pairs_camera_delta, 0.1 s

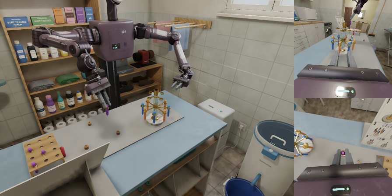R -195 32 852, 40 90 19, -58 41 -71, 14. L 195 -73 1243, -60 53 -61, -80 -30 52, 25. Base. Camera 1521, 1 -87 -49

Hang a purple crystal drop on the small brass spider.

R: position x=+46 y=-32 z=+31 rotation rx=+0.5 ry=-6.7 rz=-4.4 grip=-6 | L: position x=+0 y=+0 z=+0 | base forward=+0 left=+0 turn_left=+0.0
